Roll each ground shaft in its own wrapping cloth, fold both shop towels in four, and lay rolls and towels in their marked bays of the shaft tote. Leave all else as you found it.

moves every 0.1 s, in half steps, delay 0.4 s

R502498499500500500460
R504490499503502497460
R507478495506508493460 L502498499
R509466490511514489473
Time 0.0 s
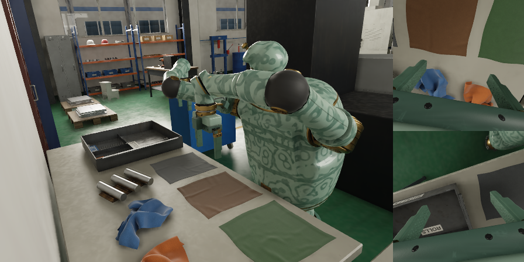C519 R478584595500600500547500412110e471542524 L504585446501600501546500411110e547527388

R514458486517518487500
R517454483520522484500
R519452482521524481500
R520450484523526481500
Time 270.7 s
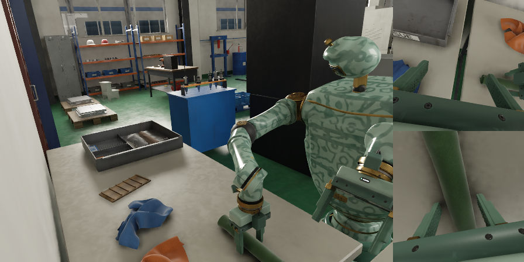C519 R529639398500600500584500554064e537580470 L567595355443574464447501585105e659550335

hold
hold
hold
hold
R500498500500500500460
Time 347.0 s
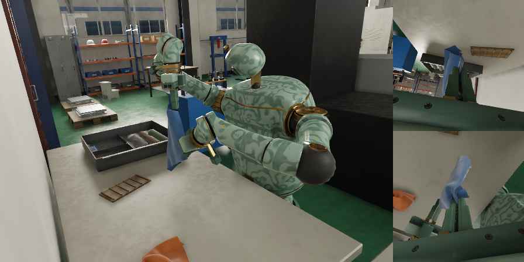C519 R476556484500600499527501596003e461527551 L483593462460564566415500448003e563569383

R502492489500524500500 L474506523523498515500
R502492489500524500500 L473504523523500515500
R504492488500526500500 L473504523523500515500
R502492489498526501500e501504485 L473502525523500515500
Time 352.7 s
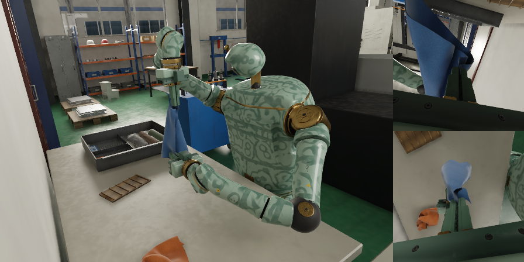C519 R477552477500600500574501568003e464525542 L471596470447499585415500447003e565613396

hold
hold
L500500500498498501521
hold
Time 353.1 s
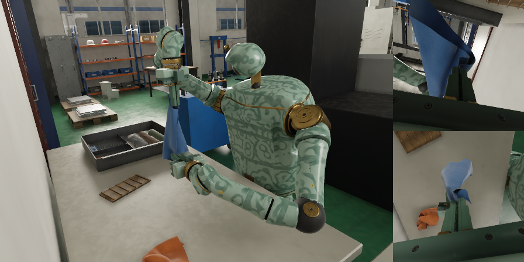C519 R477552476500600500574501568003e464525542 L472596467448499585415500448003e567613395

L503498501500500500500
hold
hold
hold
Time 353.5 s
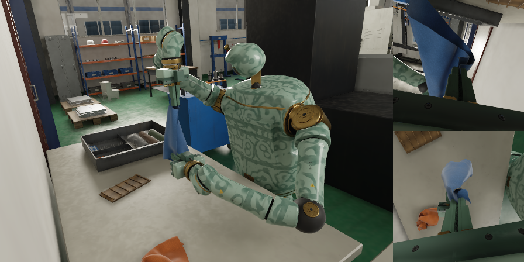C519 R477552476500600500574501568003e464525542 L472596467447499585415499447003e567613395

hold
hold
hold
hold
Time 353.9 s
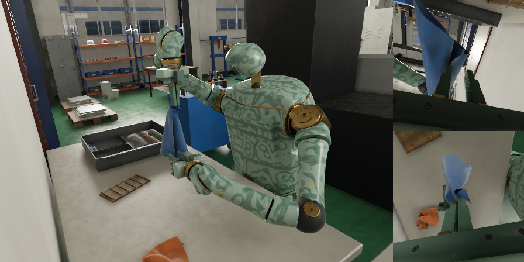C519 R477552477500600500574501568003e464525542 L472596467447499585415499447024e567613395

hold
hold
hold
hold
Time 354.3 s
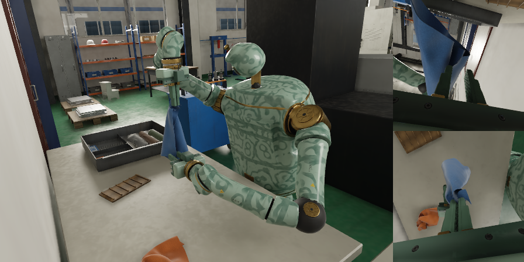C519 R477552477500600500574501568003e464525542 L472596467447499585415499447024e567613395

hold
hold
hold
hold
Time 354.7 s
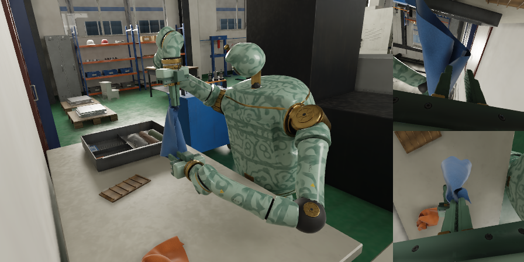C519 R477552477500600500574501568003e464525542 L472596467447499585415499447024e567613395

hold
hold
hold
hold
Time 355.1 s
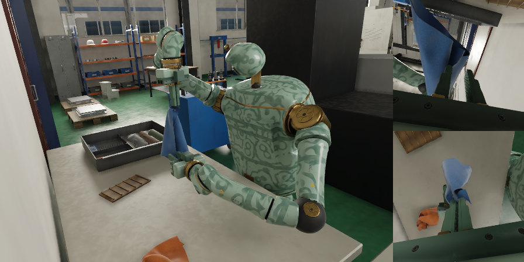C519 R477552477500600500574501568003e464525542 L472596467447499585415499447024e567613395

hold
hold
hold
hold
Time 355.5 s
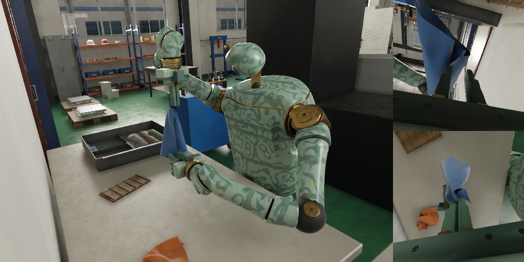C519 R477552477500600500574501568003e464525542 L472596467447499585415499447024e567613395

hold
Le499514509
Le498524518
L502500499500498500500e502524516
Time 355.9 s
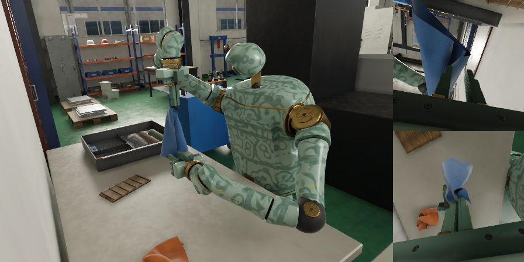C519 R477552477500600500574501568003e464525542 L472596467447499585415499447024e567613395

L505500496500496500500e509512507
L507500495500492500500
L509500495500488500500
L510500498499486498500
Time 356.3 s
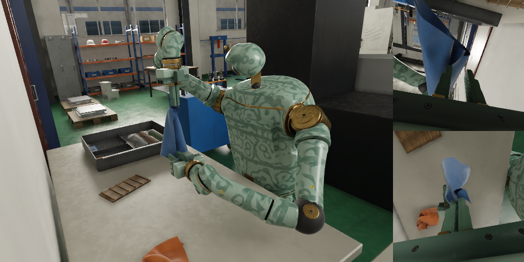C519 R477552477500600500574501568003e464525542 L472596467447499585415499447024e567615397

L511500500499484498500
L511500502497482499500
L512502504498482501500
L514502503500484500500
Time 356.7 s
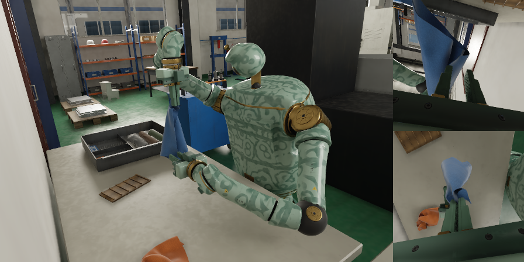C519 R477552476500600500574501568003e464525542 L473596466443499582418499443024e570617397

L515502505499484498500
L516500509500486500500
L516498509500488500500e516524513
L513500506500488500500e515536522
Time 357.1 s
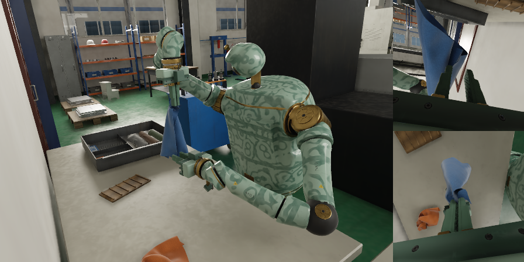C519 R477552477500600500574501568003e464525542 L476596466433501574426499433024e575613393

L508500503498490501500
L503500503500494500500
hold
hold
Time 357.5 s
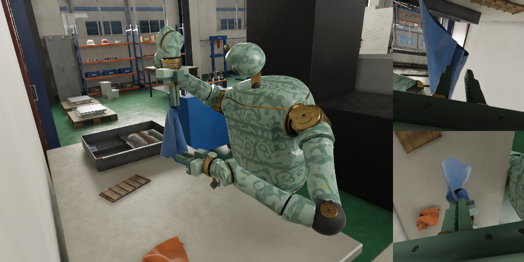C519 R477552477500600500574501568003e464525542 L479596468426501567433500426024e578613392

hold
hold
hold
hold
